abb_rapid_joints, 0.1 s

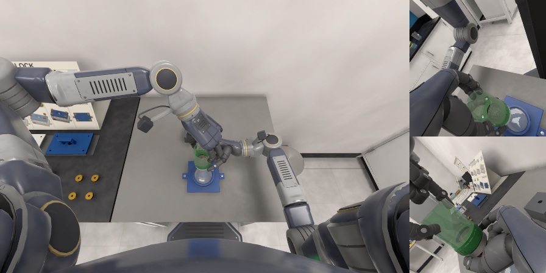R joints 76 11 -84 82 94 -87 -12, 318 2 154, -66 73 -15, 74 67 0, 30, tips 16 17 124, 15 78 125, 6 45 63, -10 43 56, -22 42 51. L joints 30 88 -96 104 119 -64 -62, 316 5 238, 0 0 -100, 61 80 0, 47, tips 16 -14 125, 23 -77 125, 5 -76 125, -10 -43 56, -22 -42 51. Torso joints 711. Base. Head 0 60. Camera 99 1 705, 50 0 -87, 0 -100 0
T_ROB_R: MoveAbsJ [76.1,10.7,-84.3,82.3,94.1,-87.2,-11.9], vmax, fine, tool0;
T_ROB_R: g_MoveTo 29.9;
T_ROB_R: Set_thumb [16.3,16.5,124.4];
T_ROB_R: Set_index [14.7,78.3,125.1];
T_ROB_R: Set_middle [6.3,44.5,63.1];
T_ROB_R: Set_ring [-9.8,43.0,56.0];
T_ROB_R: Set_little [-21.9,41.8,50.6];
T_ROB_L: MoveAbsJ [30.1,88.1,-96.0,103.6,118.9,-64.5,-62.5], vmax, fine, tool0;
T_ROB_L: g_MoveTo 47.4;
T_ROB_L: Set_thumb [15.6,-14.1,124.5];
T_ROB_L: Set_index [23.4,-77.1,125.4];
T_ROB_L: Set_middle [5.5,-75.9,125.2];
T_ROB_L: Set_ring [-9.9,-42.6,55.9];
T_ROB_L: Set_little [-22.2,-42.1,51.3];
Set_torso [710.5];
Set_base [0.0,0.0,0.0];
Set_head [0.0,60.0];

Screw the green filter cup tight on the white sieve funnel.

T_ROB_R: MoveAbsJ [76.1,10.7,-84.4,82.5,94.0,-87.2,-11.6], vmax, fine, tool0;
T_ROB_R: g_MoveTo 14.4;
T_ROB_R: Set_thumb [18.4,49.0,115.4];
T_ROB_R: Set_index [18.1,47.1,116.9];
T_ROB_R: Set_middle [6.3,44.1,63.2];
T_ROB_R: Set_ring [-10.0,42.4,55.9];
T_ROB_R: Set_little [-21.5,41.8,50.5];
T_ROB_L: MoveAbsJ [20.5,86.5,-93.9,93.7,122.9,-80.9,-84.1], vmax, fine, tool0;
T_ROB_L: g_MoveTo 32.9;
T_ROB_L: Set_thumb [16.5,-47.1,116.5];
T_ROB_L: Set_index [22.0,-59.7,122.3];
T_ROB_L: Set_middle [5.4,-61.2,121.0];
T_ROB_L: Set_ring [-10.0,-42.1,56.4];
T_ROB_L: Set_little [-21.7,-41.7,51.6];
Set_torso [709.7];
Set_base [-0.3,-0.1,0.0];
